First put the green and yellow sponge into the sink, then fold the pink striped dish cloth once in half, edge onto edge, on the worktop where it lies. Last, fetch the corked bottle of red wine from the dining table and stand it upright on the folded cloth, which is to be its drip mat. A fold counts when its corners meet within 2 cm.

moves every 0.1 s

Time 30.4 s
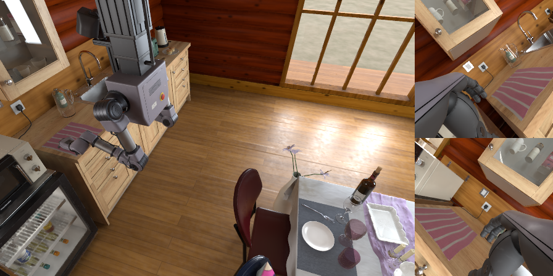C542 R331760614455589503411455502063t515508625i524586625m505586625r486586622l464586610e442748575 L298760517463589526571545446071t515496625i524411626m505410626r485410622l463410609e409748480

B496493499
hold
hold
hold
hold
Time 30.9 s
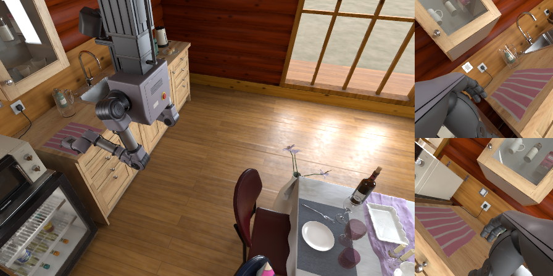C542 R333760616455589503411455502063t515508625i524586625m505586625r486586622l464586610e444748576 L299760519463589526571545446071t515496625i524411626m505410626r485410622l463410609e410748481

R488504502499501498500 L491505506500499497500m500501500r500501500l501502501
R474509503497502495500 L479509513500498494500t500496500i500504500m500504500r500504500l501504501
R457514506496504493500 L464514522499496491500t500494500i500503500m500502499
R449518507495505491500 L458517526499495489500t501477498i499511499m500506499
R443521507494505489500 L454520529499495488500t500499500i500501500m500502500r500501500
